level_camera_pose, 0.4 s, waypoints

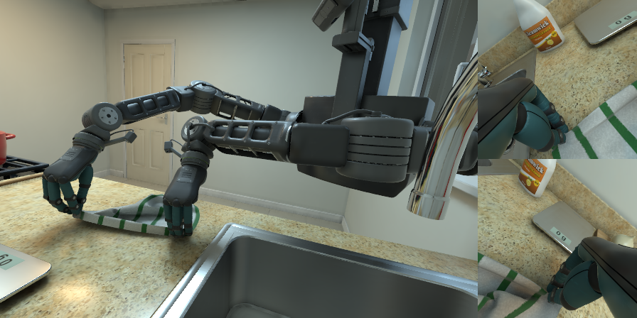R -347 241 450, 0 100 0, -19 0 -98, 0, tips 15 40 125, 22 50 126, 4 48 126, -13 47 121. L -110 256 422, 0 100 0, 10 0 100, 0, tips 14 -41 124, 22 -49 125, 4 -49 126, -13 -47 121. Base. Camera 1187, 2 21 98, 100 -9 0
R413560363500600500481500402000t500500500i500500500m500500500r500500500 L473564355500600500510500600000t500500500i500500500m500500500r500500500 B500500500

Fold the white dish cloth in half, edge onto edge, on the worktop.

Rt506538480i496479489m500488493 L473556355500600500510500600000t506465481i497521489m501512493
